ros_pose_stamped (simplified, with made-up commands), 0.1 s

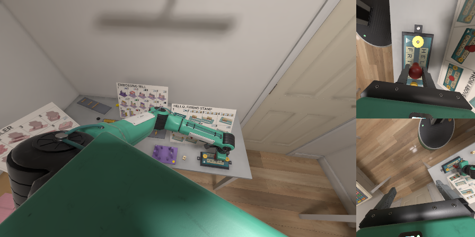R 407 -412 494, 0 0 -100, 0 100 0, 110. L 486 -46 72, -1 1 -100, 97 26 0, 33. Base. Head 29 52. Camera 122 35 826, 54 30 -79, 48 -88 0
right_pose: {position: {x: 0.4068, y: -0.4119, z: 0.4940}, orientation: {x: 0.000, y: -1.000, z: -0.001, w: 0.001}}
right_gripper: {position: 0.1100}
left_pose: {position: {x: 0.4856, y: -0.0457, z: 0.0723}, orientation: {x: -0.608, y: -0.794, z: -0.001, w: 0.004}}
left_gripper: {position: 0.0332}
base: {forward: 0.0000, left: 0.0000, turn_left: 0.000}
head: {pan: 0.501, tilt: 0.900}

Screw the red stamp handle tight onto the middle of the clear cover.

right_pose: {position: {x: 0.4065, y: -0.4124, z: 0.4941}, orientation: {x: 0.000, y: -1.000, z: -0.001, w: 0.001}}
left_pose: {position: {x: 0.4841, y: -0.0481, z: 0.0723}, orientation: {x: -0.757, y: -0.653, z: 0.003, w: 0.003}}
left_gripper: {position: 0.0013}
base: {forward: -0.0001, left: -0.0002, turn_left: 0.000}
